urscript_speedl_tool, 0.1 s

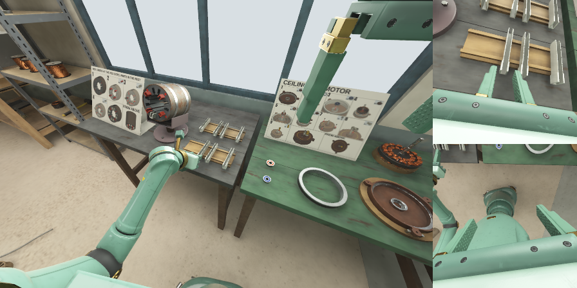R 167 93 141, 0 100 0, 99 0 -16, 110. L -90 469 403, 30 67 68, 92 0 -40, 30. Base. Camera 530, 0 70 71, 100 0 0

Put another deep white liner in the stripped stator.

speedl(in_tool([0.000, 0.000, 0.000, 0.00, 0.00, 0.00]), a=5) # right
rq_move(0) # right
speedl(in_tool([-0.015, 0.008, 0.048, 0.00, 0.00, 0.00]), a=5) # left
rq_move(185) # left
set_base([0.000, 0.000, 0.00])
